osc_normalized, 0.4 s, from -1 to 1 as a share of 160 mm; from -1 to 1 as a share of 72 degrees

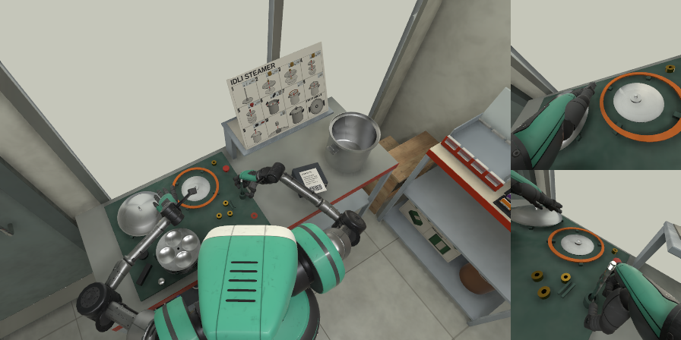R 480 -203 42, -9 33 -94, 97 25 0, 19, tips 17 23 106, 17 70 108, 6 44 74, -10 40 66, -21 39 60. L 547 55 60, 7 -25 -97, -96 -26 0, 28, tips 56 -104 74, 26 -140 101, 4 -154 102, -17 -145 98, -39 -120 89. Base. Camera -116 91 1252, 46 -28 -84, -52 -86 0

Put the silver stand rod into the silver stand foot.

[-0.004, 0.004, -0.003, 0.000, 0.000, 0.000, 0.71, 0.004, 0.027, -0.001, 0.005, -0.026, 0.000, 0.000, 0.000, 0.000, 0.000, 0.000, 0.000, 0.000, 0.000, 0.000, 0.000, 0.000, 0.000, 0.000, 0.000, 0.000, 0.41, 0.000, 0.000, 0.000, 0.000, 0.000, 0.000, 0.000, 0.000, 0.000, 0.000, 0.000, 0.000, 0.000, 0.000, 0.000, 0.000, 0.000, 0.000]
